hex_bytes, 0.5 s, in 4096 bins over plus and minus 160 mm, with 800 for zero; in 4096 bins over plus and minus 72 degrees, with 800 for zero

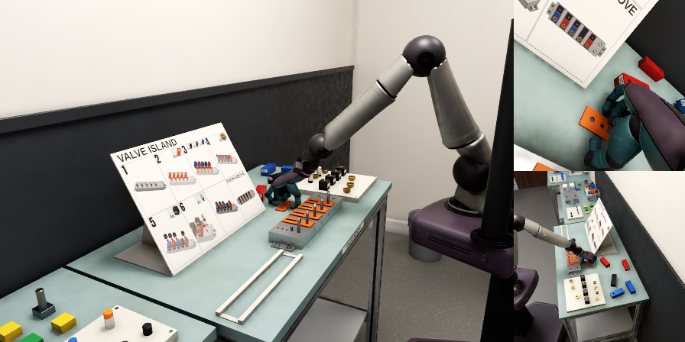R 71 476 1142, 0 100 0, -87 0 50, 26, tips 16 18 106, 16 75 107, 7 43 74, -10 41 66, -21 39 60. Base. Camera 472, -1 29 96, 100 3 0

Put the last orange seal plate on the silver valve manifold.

800800800800800800D0580181A8018057BB808800800800800800800800800800800800800
